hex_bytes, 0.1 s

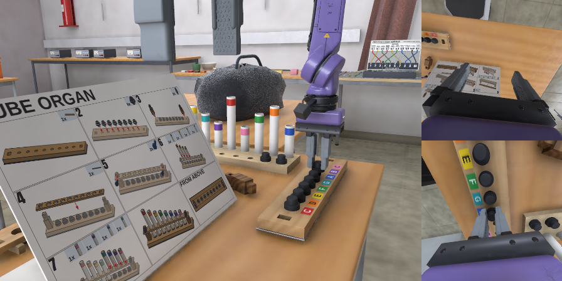R 235 270 768, 1 100 0, -87 1 50, 19. L -13 3 338, 0 100 0, -56 0 -83, 94. Base. Camera 330, -1 27 96, 100 2 0

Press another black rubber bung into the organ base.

7F380380D800800800FFE800800800800800800000800800800
